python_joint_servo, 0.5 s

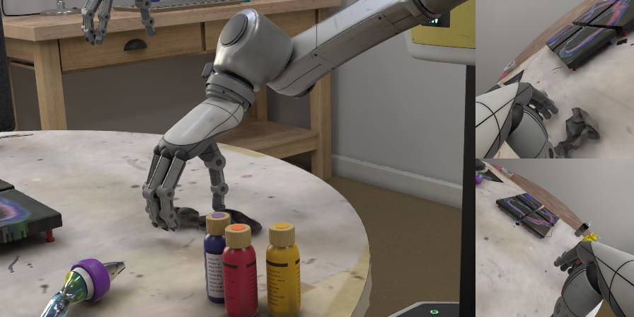R joints 18 88 -5 129 71 -74 46, 548 -439 213, 0 0 -100, 100 0 0, 104, tips 9 -10 133, 25 112 135, 7 113 135, -11 113 131. L joints 87 35 -101 92 49 -59 97, 747 35 30, 0 0 -100, -100 -4 0, 73, tips 11 -6 134, 25 -96 135, 6 -95 135, -11 -96 131. Torso joints 590. Camera 1280 832 357, -59 -76 -26, -78 62 -5
right.servo_j([0.321, 1.535, -0.090, 2.247, 1.231, -1.292, 0.812])
right.gripper.move(0.104)
right.move_thumb(0.009, -0.010, 0.133)
right.move_index(0.025, 0.112, 0.135)
right.move_middle(0.007, 0.113, 0.135)
right.move_ring(-0.011, 0.113, 0.131)
left.servo_j([1.526, 0.611, -1.762, 1.601, 0.859, -1.028, 1.692])
left.gripper.move(0.073)
left.move_thumb(0.011, -0.006, 0.134)
left.move_index(0.025, -0.096, 0.135)
left.move_middle(0.006, -0.095, 0.135)
left.move_ring(-0.011, -0.096, 0.131)
torso.move(0.590)

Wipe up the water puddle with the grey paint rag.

right.servo_j([0.328, 1.540, -0.087, 2.245, 1.241, -1.296, 0.810])
left.servo_j([1.595, 0.639, -1.745, 1.635, 0.937, -1.053, 1.659])
left.gripper.move(0.086)
left.move_thumb(0.010, 0.001, 0.134)
left.move_index(0.025, -0.103, 0.135)
left.move_middle(0.006, -0.103, 0.135)
left.move_ring(-0.011, -0.104, 0.131)
torso.move(0.586)
